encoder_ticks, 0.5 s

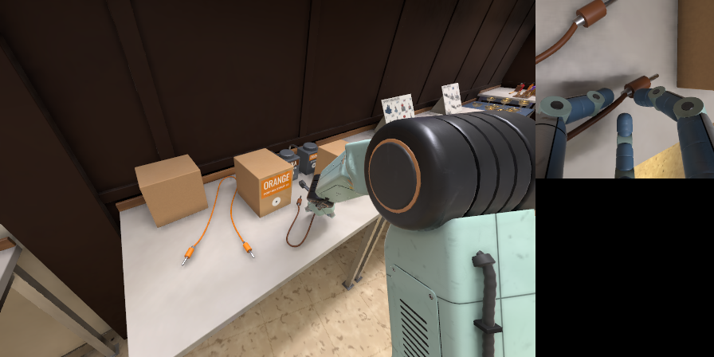R joints 19 12 114 117 -16 -34, 501 -250 51, 45 -46 -77, -35 -88 32, 25, tips 0 -22 146, 17 10 146, -17 10 146. Torso joints 154. Base. Camera 63 174 564, 76 -34 -55, -41 -91 0
2263,2189,3340,3380,1870,1660,25,0,-22,146,17,10,146,-17,10,146,154,0,0,2048

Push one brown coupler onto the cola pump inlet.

2260,2138,3329,3542,1831,1493,28,0,-22,146,19,11,147,-19,11,147,154,0,0,2048
